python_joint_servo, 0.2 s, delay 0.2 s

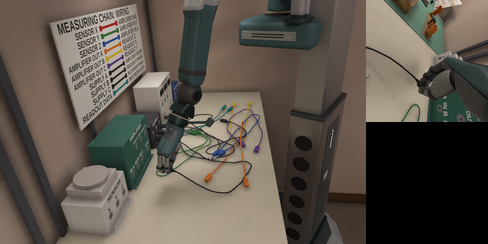R joints -80 73 91 -21 -24, 156 567 70, 24 -1 -97, -16 99 -5, 8, tips 16 35 124, 24 58 125, 9 58 125. Torso joints 848. Base. Camera -381 1036 567, 62 -65 -44, -75 -66 -9
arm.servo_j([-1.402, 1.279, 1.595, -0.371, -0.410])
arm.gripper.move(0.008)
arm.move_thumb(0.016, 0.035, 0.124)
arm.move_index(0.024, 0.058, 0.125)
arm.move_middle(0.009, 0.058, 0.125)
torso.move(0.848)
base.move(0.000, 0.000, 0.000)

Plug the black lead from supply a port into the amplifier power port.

arm.servo_j([-1.324, 1.089, 1.750, -0.100, -0.774])
arm.gripper.move(0.000)
arm.move_thumb(0.021, 0.070, 0.106)
arm.move_index(0.020, 0.040, 0.117)
arm.move_middle(0.005, 0.040, 0.115)
